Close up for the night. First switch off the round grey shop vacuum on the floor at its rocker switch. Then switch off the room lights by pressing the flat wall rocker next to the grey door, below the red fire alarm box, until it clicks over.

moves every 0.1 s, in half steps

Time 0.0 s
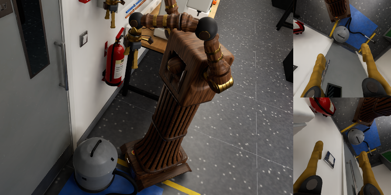C544 R479676583500600499541499409100e553591581 L514670482500600500541499409100e589598461

R504500501 L506500501
R504500501 L504500501
R504504501e460524487 L504504501e463532494
R504512501e460532487 L504512501e465540494
R504520501e462540487 L504522501e465550494
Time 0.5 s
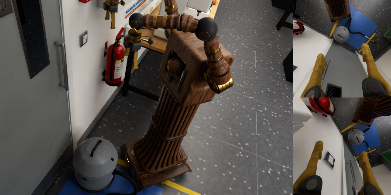C544 R479677583500600500541499409100e553592581 L514671482501600500541499409100e589599461

R504528501e462548487 L504530501e465558494
R504536501e462556487 L504538501e465566494
R502544502e460564487 L504544501e465572494
R502552502e460568487 L504552501e465576494
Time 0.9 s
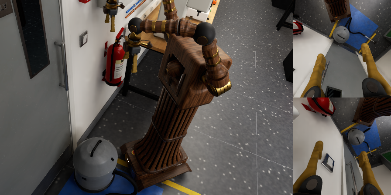C544 R479683583500600500541499409100e553598581 L514677482501600500541499409100e589605461

R504560503e458572489 L504560501e463578494
R504562503e458572489 L504562501e463580494
R504560501e460572489 L504560501e465580494
R504554501e462572487 L504554501e465580494
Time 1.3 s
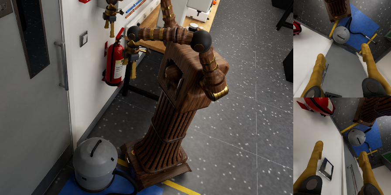C544 R479694583500600500541499409100e552607581 L514687482501600500541499409100e589614461

R504554501e462572487 L504554501e465580494
R504552501e462572487 L504554501e467580494
R502552502e462572489 L504554501e467580494
R502554502e462572489 L504554501e467580494
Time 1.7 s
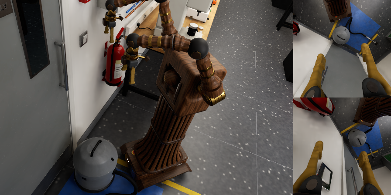C544 R479703583500600500541499409100e552617581 L514697482501600500541499409100e589623461

R504552501e464572488 L504552500e467578494
R504552501e464570488 L504552500e467578494
R504550501e464570488 L504552501e467578494
R504550501e464570488 L504550501e467578494
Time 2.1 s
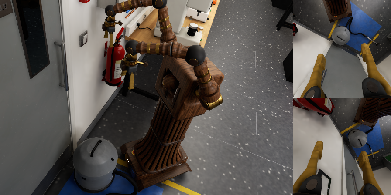C544 R479712583500600500541499409100e552626581 L514706482501600500541499409100e588632461

R504552501e464570486 L504554501e467578494
R504552501e464570486 L504552501e467578494
R504552501e464570488 L504552501e469578494
R502554502e464570488 L504554501e469578494
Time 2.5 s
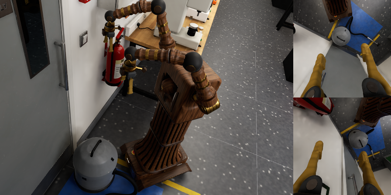C544 R479721583500600500541499409100e552635581 L514715482501600500541499409100e588642461

R502554502e464570488 L504554501e469578494
R502552502e464570488 L504554501e469578494
R504552501e466570488 L504552500e469578494
R504554501e466570488 L504552500e469578496
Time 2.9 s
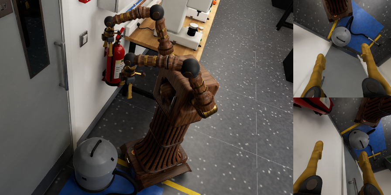C544 R479730583500600500541499409100e552644581 L514724482501600500541499409100e588651461

R504552501e466570488 L502552500e469578496
R504552501e466570488 L502552502e469576496
R502552502e467570490 L504554501e469576494
R504552501e467570490 L504552501e471576493
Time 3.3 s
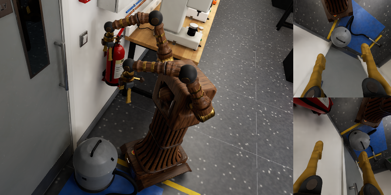C544 R479739583500600500541499409100e552653580 L514733482501600500541499409100e588660461

R502552502e467570490 L504554501e471576493
R504550501e468568488 L504550501e471576495
R502550502e468568488 L504552501e471576495
R504552501e468568488 L504550501e471576495
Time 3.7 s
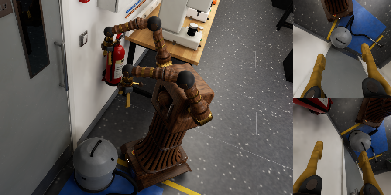C544 R479748583500600500541499409100e552662580 L514742482501600500541499409100e588669461

R502554502e467570490 L502554502e471576493
R504554501e467568490 L502554502e471576493
R502552502e469568490 L502552500e471574495
R504550501e469568490 L504550500e473574495
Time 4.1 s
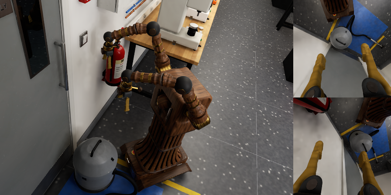C544 R479757583500600500541499409100e552671581 L514751482501600500541499409100e588678461

R504552501e469568490 L504552500e473574495
R504552501e469568490 L504552501e473574493
R502552500e469568490 L504552501e471574493
R502552500e469568490 L504552501e473574495
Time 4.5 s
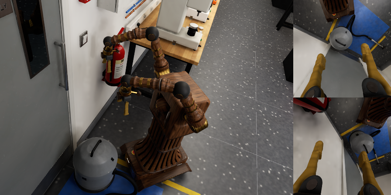C544 R479766583500600500541499409100e552680581 L514759482501600500541499409100e588687461

R502550502e471568490 L502550502e473574495
R502544502e472566489 L502544500e473574495
R502536502e474562489 L502536502e475568495
R502526502e474550489 L504528500e475558495
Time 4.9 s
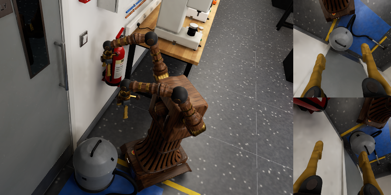C544 R479774583501600500541499409100e552689580 L514767482501600500541499409100e588696461

R504518501e472538489 L504518501e475544495
L504510501
hold
hold
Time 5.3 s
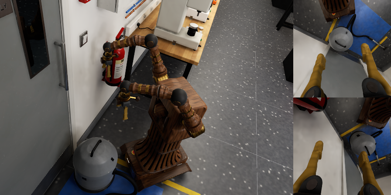C544 R479776583500600500541499409100e552692580 L514770482501600500541499409100e588699461

R502500500
hold
hold
L504500500
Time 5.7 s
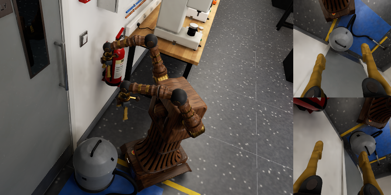C544 R479776583500600500541499409100e552692580 L514770482501600500541499409100e588699461

Le470524486
Le463532462
Le456542439
Le449552426
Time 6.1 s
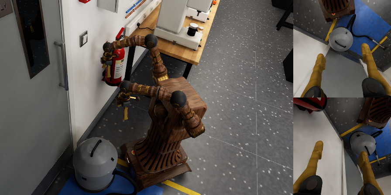C544 R479776583500600500541499409100e552692580 L514770482501600500541499409100e587700457

Le446560424
Le445566426
Le443572432
Le442578441
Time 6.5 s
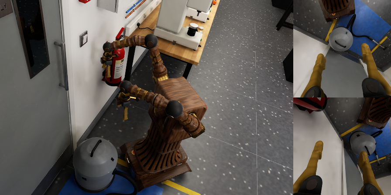C544 R479776583500600499541499409100e552692580 L514770482501600499541499409100e581707444

Le443582449
L502500502e444588454
Le443592463
L506510497500500502460e451588466
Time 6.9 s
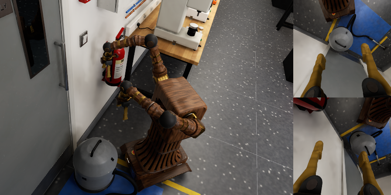C544 R479776583500600499541499409100e552692580 L514770482500600500541499409100e575719435

L513534488500504504460e469574460
L520562479499508506460e488560453
L523586475499512508460e498554448
L525600473499512510460e503556443
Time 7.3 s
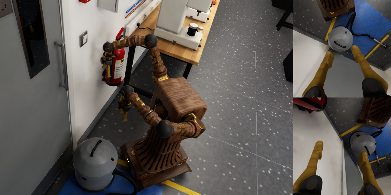C544 R479776583500600499541499409100e552692580 L516778479497600499538500407044e573728427

L527608471501514512460e507560441
L526614469501516512470e509562442
L527616471500518514500e510564446
L525618473500518514500e508564453
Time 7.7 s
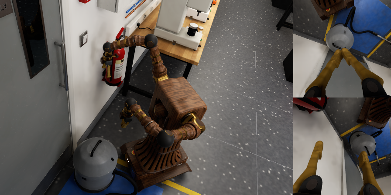C544 R479776583501600500541499409100e552692580 L520797474490600500530503405000e576736417

L525622473500518516500e509570455
L525624473500520516500e511572456
L523624473500520516500e509578461
L519624475500522516500e510580465
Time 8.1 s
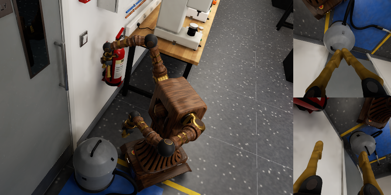C544 R479776583500600500541499409100e552692580 L523818469481598501519505402000e578746410

L517624478500522518500e508582471
L516622482500522518500e509582475
L514616486500522518500e508578481
L510612487500522518500e508580485
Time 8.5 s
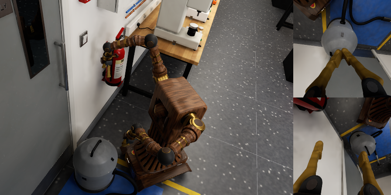C544 R479776583500600500541499409100e552692580 L525838466472596504506506400000e580758405

Re471514492 L506606487498522518500e509578489
L502602486498522518500
L498596486500520518500
L495588489500520518500
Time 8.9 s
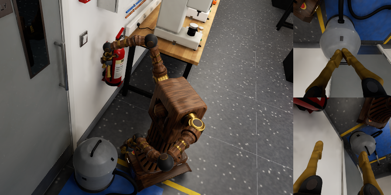C544 R479776583500600500541499409100e552692581 L525856463463593508493505400000e582769403

L495580491500520518500e514570498
L493572493500520518500e518570498
L493564495500520518500e516566502
L490558499500518516500
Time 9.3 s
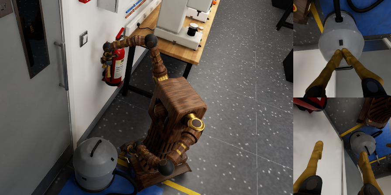C544 R479776583500600500541499409100e552692581 L524869462455589513481504402000e586781401

L486552502498518516500
L484548504500516514500
L484542504499514512500
L485534506499514512500
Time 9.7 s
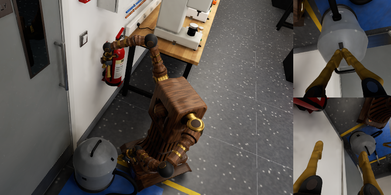C544 R479776583500600500541499409100e552692581 L521878462450585517471502404000e587788403

L487528506499512512500
L491522505499510510500
L494514503
hold
